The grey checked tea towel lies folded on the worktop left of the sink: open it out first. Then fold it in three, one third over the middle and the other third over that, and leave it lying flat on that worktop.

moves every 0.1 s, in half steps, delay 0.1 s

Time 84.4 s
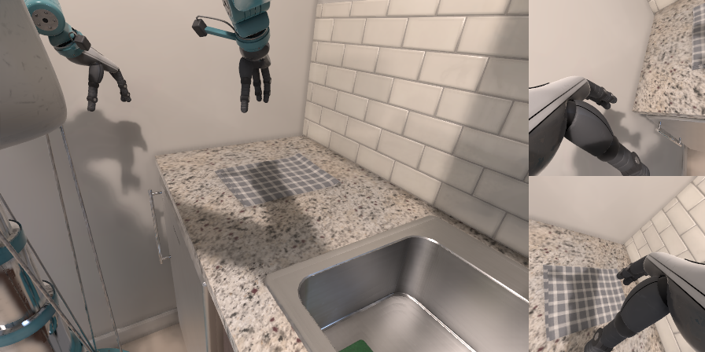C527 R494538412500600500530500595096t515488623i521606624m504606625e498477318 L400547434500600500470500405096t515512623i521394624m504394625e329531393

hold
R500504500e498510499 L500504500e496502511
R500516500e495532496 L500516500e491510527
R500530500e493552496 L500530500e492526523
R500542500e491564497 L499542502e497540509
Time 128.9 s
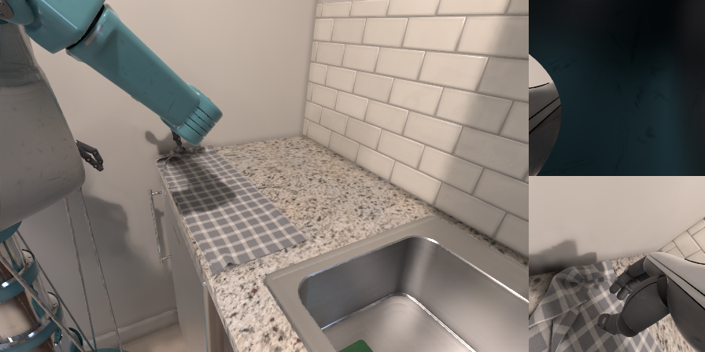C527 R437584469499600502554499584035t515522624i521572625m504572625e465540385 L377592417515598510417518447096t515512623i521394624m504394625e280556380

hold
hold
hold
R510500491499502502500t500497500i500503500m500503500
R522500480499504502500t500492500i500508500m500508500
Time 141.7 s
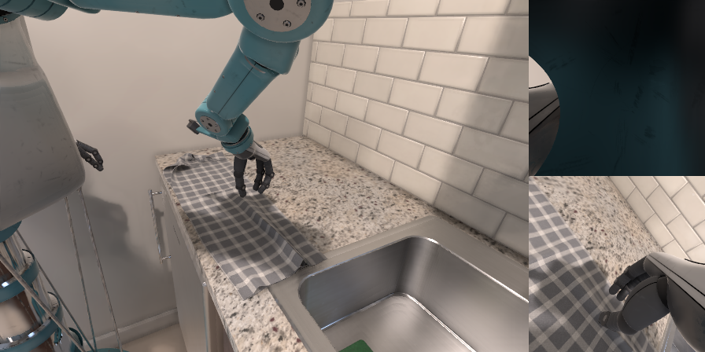C527 R494584393496600496571506570030t515525624i521569625m504570625e502492325 L377592417515598510417517447096t515512623i521394624m504394625e280556380

R437496586500480500500
R432500583503480499500
R427504579503480499500
R426506576503480497500
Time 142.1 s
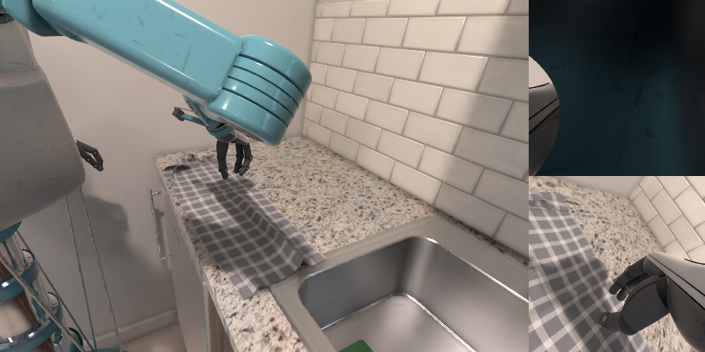C527 R479583414495600495559507580032t515524624i521570625m504570625e496520330 L377592417515598510417517447096t515512623i521394624m504394625e280556380

R425506578505480497500
R427506579504482499500
R428506577504482499500
R428506577505482497500
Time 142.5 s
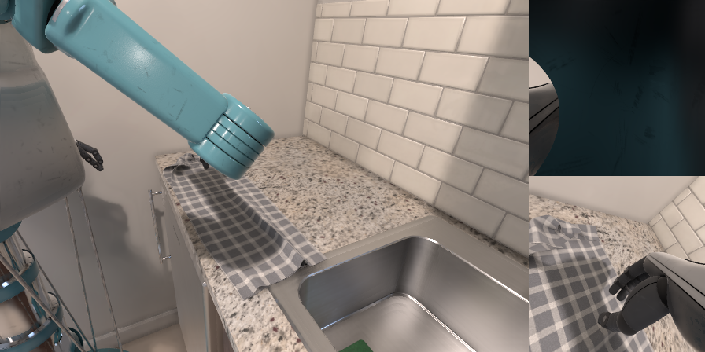C527 R464584430497600496548504588032t515524624i521570625m504570625e487536345 L377592417515598510417517447096t515512623i521394624m504394625e280556380

R428506575503482499500
R433504568503482499500
R442504559504484499500
R458502543504488499500
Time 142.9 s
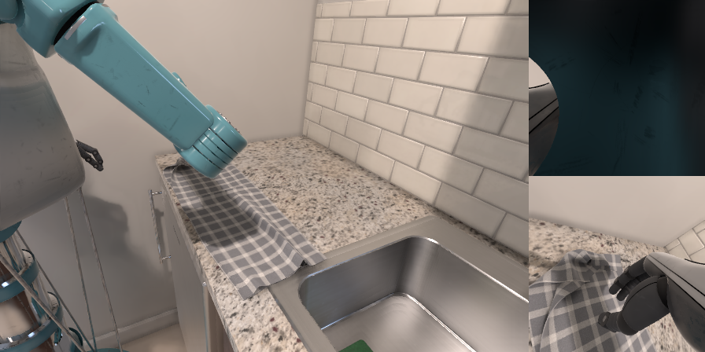C527 R449585446499600498535502593032t515524624i521570625m504570625e477544360 L377592417515598510417517447096t515512623i521394624m504394625e280556380

R473502529
R487502515502498501500
hold
hold
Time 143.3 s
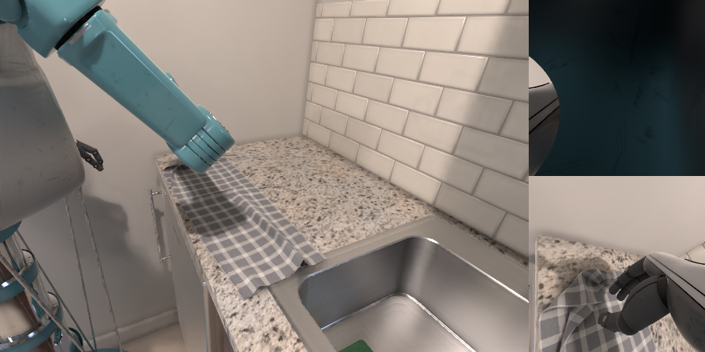C527 R442586453499600500530501595032t515524624i521570625m504570625e472545367 L377592417515598510417518447096t515512623i521394624m504394625e280556380

R501500498500500500500
hold
R500500500
R499502502500506500500
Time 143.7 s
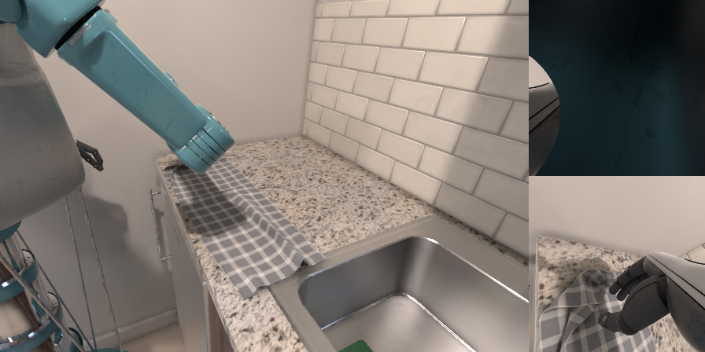C527 R442586453499600500530500595032t515524624i521570625m504570625e472545367 L377592417515598510417518447096t515512623i521394624m504394625e280556380

R498504506500514500500
R497508509500522500500
R494510511500530500500e472510520
R494512511500534500500
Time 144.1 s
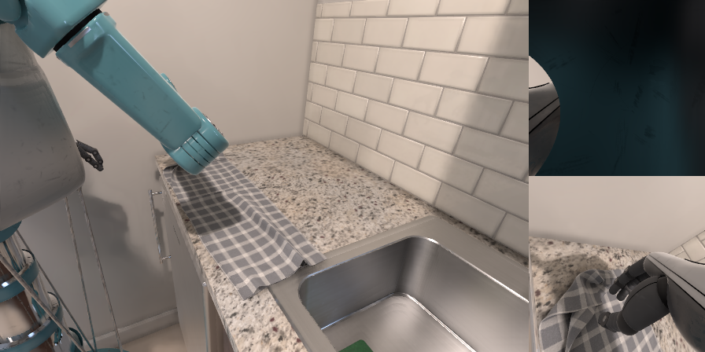C527 R442587454499600500541501591032t515524624i521570625m504570625e469547368 L377592417515598510417517447096t515512623i521394624m504394625e280556380

R494512511501534498500
R494514511499534497500
R494514513499534497500
R494514513500536500500
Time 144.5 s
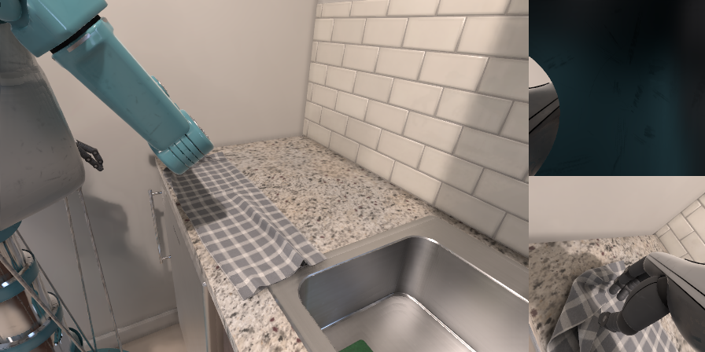C527 R440590457500600500563501578032t515524624i521570625m504570625e462549373 L377592417515598510417517447096t515512623i521394624m504394625e280556380

R494518511500536500500
R496522507501534498500
R498524506501530498500
R499526504500524500500
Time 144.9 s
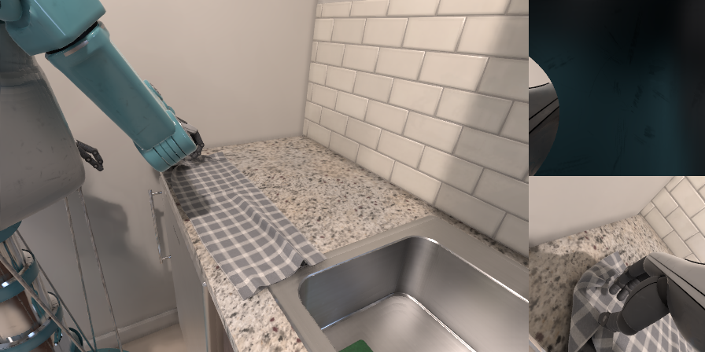C527 R439594459500600500580500559032t515524624i521570625m504570625e453551378 L377592417515598510417517447096t515512623i521394624m504394625e280556380

R499526502500516500500
R500524500
R498522499500502500500
R500514500
